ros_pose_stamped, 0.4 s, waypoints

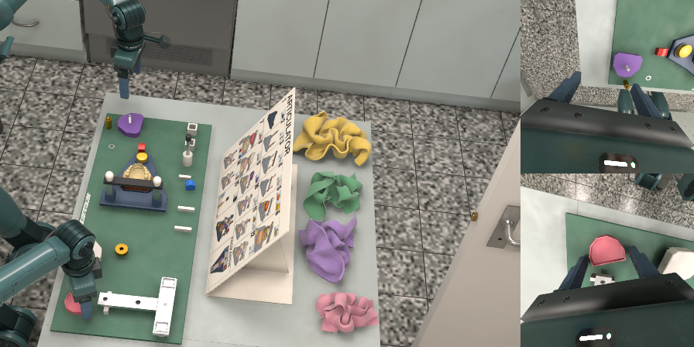R 386 -288 27, 0 0 -100, -43 90 0, 76. L 395 297 122, 0 0 -100, -14 -99 0, 90. Base. Camera 672 -1226 1543, 4 66 -75, 99 6 10
right_pose: {position: {x: 0.3857, y: -0.2875, z: 0.0275}, orientation: {x: 0.218, y: -0.976, z: -0.001, w: 0.000}}
right_gripper: {position: 0.0757}
left_pose: {position: {x: 0.3953, y: 0.2975, z: 0.1221}, orientation: {x: -0.998, y: 0.068, z: 0.000, w: 0.000}}
left_gripper: {position: 0.0895}
base: {forward: 0.0000, left: 0.0000, turn_left: 0.000}

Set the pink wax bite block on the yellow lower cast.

right_pose: {position: {x: 0.3855, y: -0.2876, z: 0.0252}, orientation: {x: 0.217, y: -0.976, z: -0.001, w: 0.000}}
right_gripper: {position: 0.0357}
base: {forward: 0.0003, left: 0.0001, turn_left: -0.001}
